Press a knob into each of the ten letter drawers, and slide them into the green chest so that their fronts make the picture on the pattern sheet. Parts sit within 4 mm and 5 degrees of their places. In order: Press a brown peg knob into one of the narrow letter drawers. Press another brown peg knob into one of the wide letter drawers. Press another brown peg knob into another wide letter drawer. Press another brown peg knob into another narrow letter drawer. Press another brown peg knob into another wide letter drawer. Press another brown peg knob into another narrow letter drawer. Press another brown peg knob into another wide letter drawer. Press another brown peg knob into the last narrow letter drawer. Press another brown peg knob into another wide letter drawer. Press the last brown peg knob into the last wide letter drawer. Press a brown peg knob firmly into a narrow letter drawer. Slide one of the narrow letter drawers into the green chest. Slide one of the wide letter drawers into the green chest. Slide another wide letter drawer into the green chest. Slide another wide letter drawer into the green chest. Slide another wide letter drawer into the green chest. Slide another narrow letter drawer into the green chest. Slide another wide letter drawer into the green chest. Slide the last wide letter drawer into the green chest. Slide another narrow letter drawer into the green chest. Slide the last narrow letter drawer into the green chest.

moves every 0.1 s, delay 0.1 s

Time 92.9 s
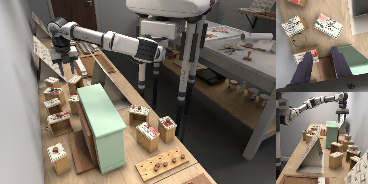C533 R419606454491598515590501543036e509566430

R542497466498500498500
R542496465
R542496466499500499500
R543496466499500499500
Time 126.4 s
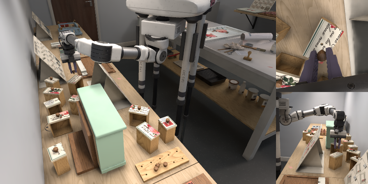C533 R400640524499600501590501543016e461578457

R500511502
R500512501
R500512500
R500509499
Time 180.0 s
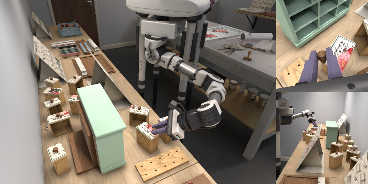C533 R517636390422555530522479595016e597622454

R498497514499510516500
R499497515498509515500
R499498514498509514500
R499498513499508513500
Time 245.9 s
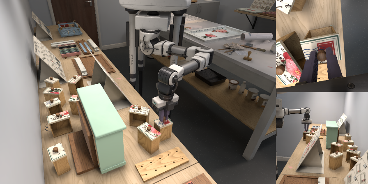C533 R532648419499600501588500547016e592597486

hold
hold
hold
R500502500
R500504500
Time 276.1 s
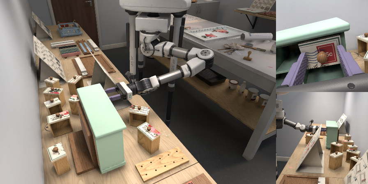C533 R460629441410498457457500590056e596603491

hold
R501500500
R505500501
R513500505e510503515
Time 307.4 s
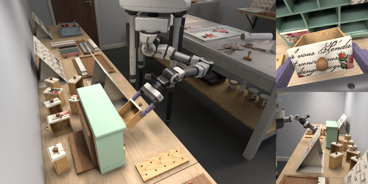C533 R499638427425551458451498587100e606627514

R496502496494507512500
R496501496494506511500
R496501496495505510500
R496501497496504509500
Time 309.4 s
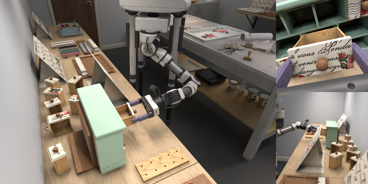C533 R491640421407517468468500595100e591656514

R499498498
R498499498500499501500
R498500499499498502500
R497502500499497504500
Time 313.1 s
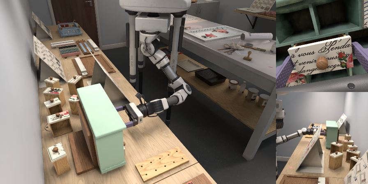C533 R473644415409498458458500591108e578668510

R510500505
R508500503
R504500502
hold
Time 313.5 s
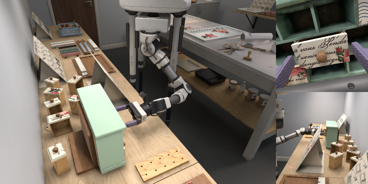C533 R477644417409498458458499591108e579669514

hold
R500500500500500500474
hold
hold
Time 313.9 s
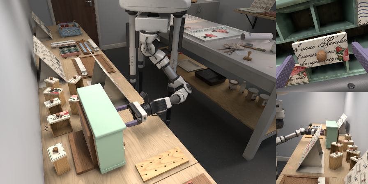C533 R477644417409498458458499591107e579669514

hold
hold
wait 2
R498500499
R496499498
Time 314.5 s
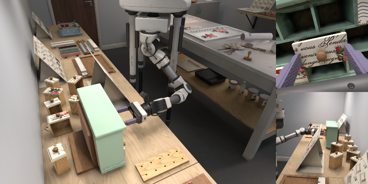C533 R477644417409498458458499591082e579669514

R494499497
R492499496
R491500496
R492500496
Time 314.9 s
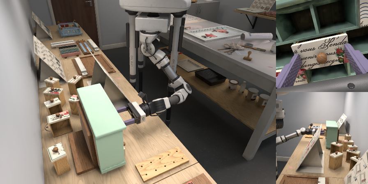C533 R475643416409498458458500591082e579668512

R494500496
R495501497
R496501498
hold
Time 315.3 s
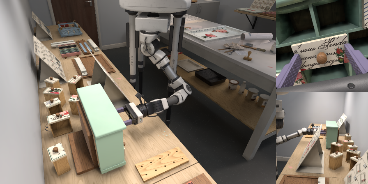C533 R472644414409498458458499591082e578668510

R498500499
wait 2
R501500500
R505500502
R512500507500500499500
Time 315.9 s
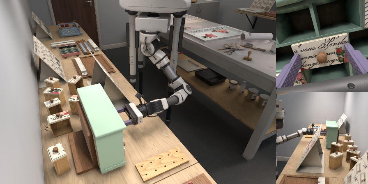C533 R472644414409498458458499591082e578668509

R518497511500501498504
R518488514502504494500
R514479516504506489509
R512471517505508485500
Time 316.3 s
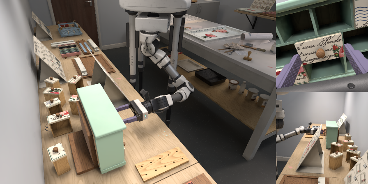C533 R478642418409502460460500591082e582665513

R510467518506509484504
R507466518506509483500
R504468517505510483503
R500471514503511483500
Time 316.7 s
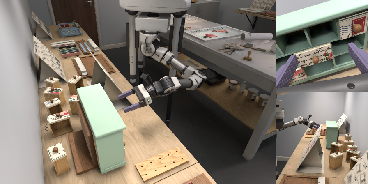C533 R483629425408526471470501595095e595642505

R498475512502511483500
R495479510500512484500
R493482509499513485505
R492484507499513485500
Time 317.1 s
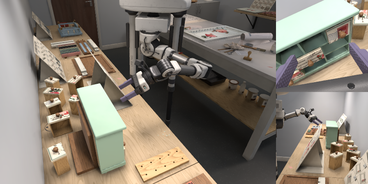C533 R481618431414550488489504599103e597621495

R492484507500513484500
R492483507500513484500
R492483506499513485504
R492484505499513485500
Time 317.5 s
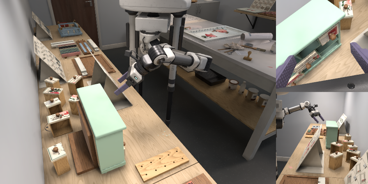C533 R478611434427568503509505600107e590605484

R490485505498514485500
R487487507497514486500
R485490509496515487500
R483492509495515488500
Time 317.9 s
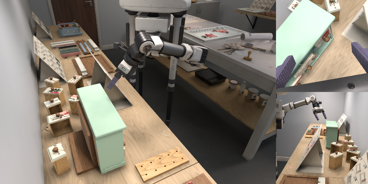C533 R474605437444582513529505596107e579591475

R481494509495516489500
R479497509494517490500
R478499509493517492500
R476501510492517493500
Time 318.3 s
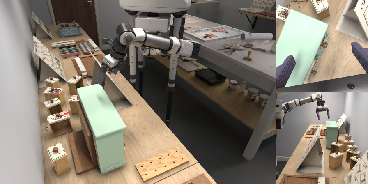C533 R466603441461590518552506585107e566582469

R475503511492517494500
R474503510492518494500
R474503508492518494500
R474502507492518494500
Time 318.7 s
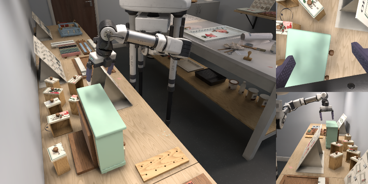C533 R456604445473595515572509569107e554577465

R474503507493517494500
R475502508492517494500
R475502509492517494500
R475502509492518494500
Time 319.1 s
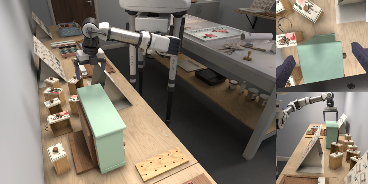C533 R446605448483598511586509551107e540574462

R474501509492518494500
R474502509492518495500
R473505509492517495500
R475510512492518495500
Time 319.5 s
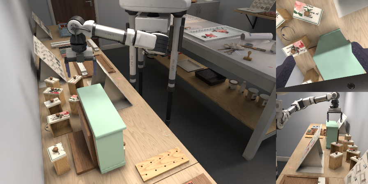C533 R435606452494600502597505523107e526571462

R478517514492518496500
R480525517493518498500
R481532519494518499500
R483540521494518500500
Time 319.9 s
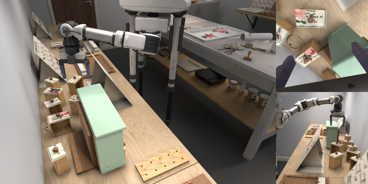C533 R426614458498600492600501497107e516571462

R486545522495516500500
R490544519496512500500
R493540513498508501500
R496534507499504501500
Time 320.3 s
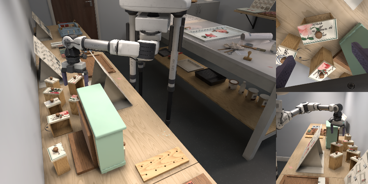C533 R421630466497599486598500478107e512578460

R499529503
R500523501
R500519499500500500500
R500512498
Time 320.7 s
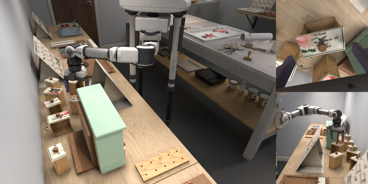C533 R420643468495599485597501475107e511583459

R500507499
hold
hold
hold
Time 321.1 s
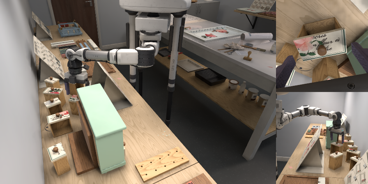C533 R420646467495599485597501474107e511585458

R499502500
R499505499
R500508499
R501510500
R501512500
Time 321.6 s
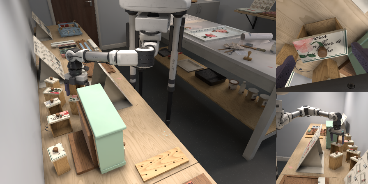C533 R419648467495599485597501474107e511586458

R501513499
R500513498
R500511498
R500509499
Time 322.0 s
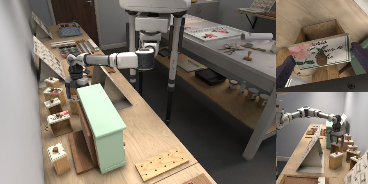C533 R420653467495599485597501475107e511588458

R499507500
R499505501
R499503500
R500502500
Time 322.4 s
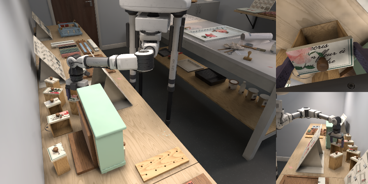C533 R419656467495599485597501475107e510590457

hold
R500500500500500500460
R500500500500500500460
R500500500500500500460
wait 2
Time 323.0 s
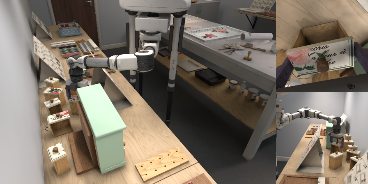C533 R419656467495599485597501474107e510590457

R500500500500500500490
R500500500500500500490
R501499500500500500490
hold
R501498500
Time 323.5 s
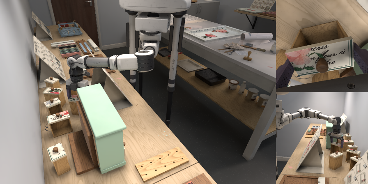C533 R420656467495599485597501474100e510590457

R500497500
R500495499
R500493499
R501491499
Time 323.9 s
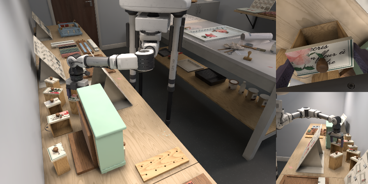C533 R420655467495599485597501474100e511589457

R500491499
R500495499
hold
hold
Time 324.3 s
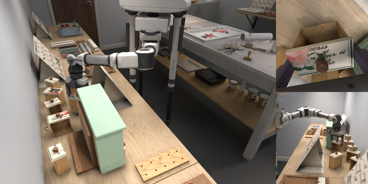C533 R420652466495599485597501474100e511588458

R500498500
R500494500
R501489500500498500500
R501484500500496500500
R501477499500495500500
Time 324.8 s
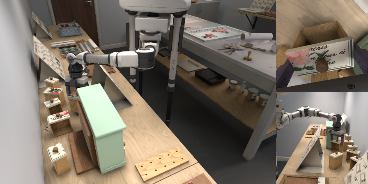C533 R420650466495599485597501475100e511587458

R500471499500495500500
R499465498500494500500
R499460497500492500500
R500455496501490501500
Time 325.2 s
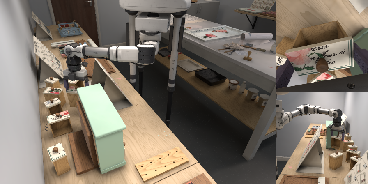C533 R420639466497599485599501483101e511581459

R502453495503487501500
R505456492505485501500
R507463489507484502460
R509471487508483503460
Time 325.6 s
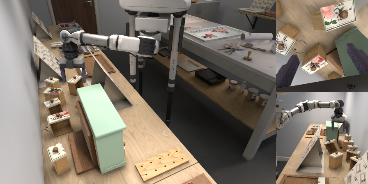C533 R421620464498599488600502500090e511573462

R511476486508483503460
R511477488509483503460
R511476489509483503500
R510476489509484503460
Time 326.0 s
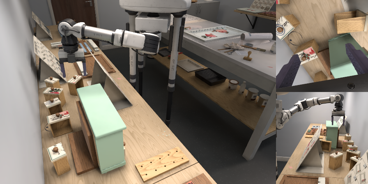C533 R425609458495600499597505525079e516570462

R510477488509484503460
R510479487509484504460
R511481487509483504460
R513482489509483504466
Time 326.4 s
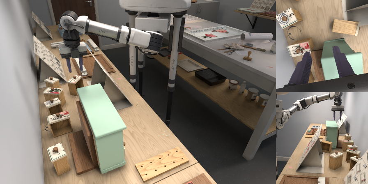C533 R429599453489599510588505547034e520569463

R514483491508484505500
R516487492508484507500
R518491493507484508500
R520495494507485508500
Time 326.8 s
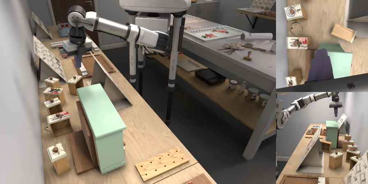C533 R434592449478596518574504567000e528569462

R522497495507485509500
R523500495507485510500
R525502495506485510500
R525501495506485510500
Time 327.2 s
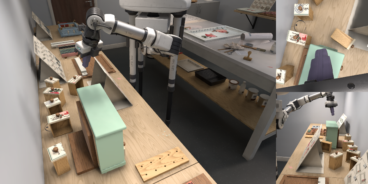C533 R443591447462590521557505582000e543574463

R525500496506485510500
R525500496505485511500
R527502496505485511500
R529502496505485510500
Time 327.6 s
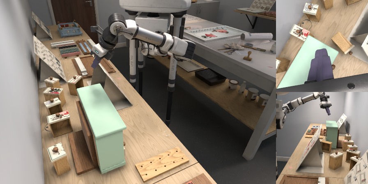C533 R452591445447583518540505592000e561581467

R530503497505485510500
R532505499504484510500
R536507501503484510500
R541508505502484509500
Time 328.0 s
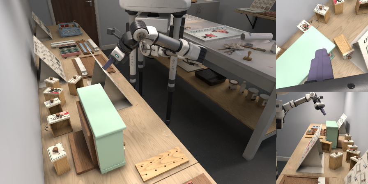C533 R464592444432573510518503598000e579590475

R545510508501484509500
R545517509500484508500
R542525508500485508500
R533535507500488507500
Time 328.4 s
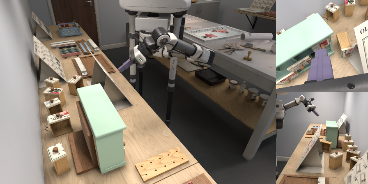C533 R484597446422562492491502600000e597602493

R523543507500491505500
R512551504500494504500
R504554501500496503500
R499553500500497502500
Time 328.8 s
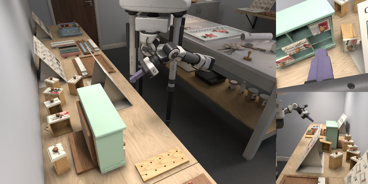C533 R494614448419555480477500597000e606620511

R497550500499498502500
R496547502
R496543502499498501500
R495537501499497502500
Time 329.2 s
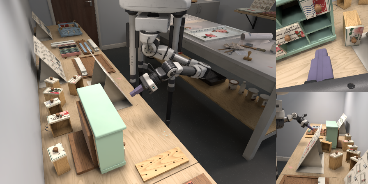C533 R493635449417551477474500597000e605635519

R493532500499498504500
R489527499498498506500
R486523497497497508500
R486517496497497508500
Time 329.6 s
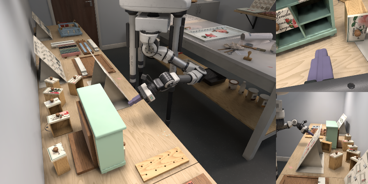C533 R490649449415546474471501596000e602646525

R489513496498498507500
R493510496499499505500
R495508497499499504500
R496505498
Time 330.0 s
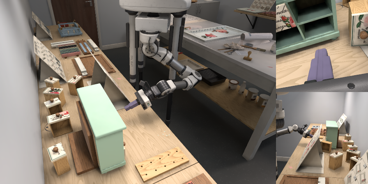C533 R485655447412536470468500595000e597655529

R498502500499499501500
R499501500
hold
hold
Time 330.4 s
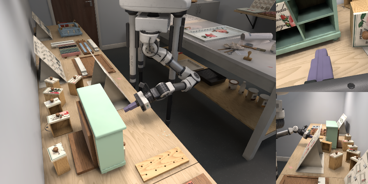C533 R484656447411534468467501594000e596657530

hold
R500500501500501501500
R499500501500502501514
R498501502500504501508
R497501504500505502514
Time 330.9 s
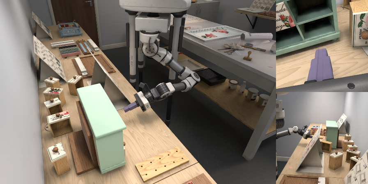C533 R484656447411533470468501595000e596657530

R497502505500507503500
R496503505500509503523
R495502505500510503500
R494503506500511503522
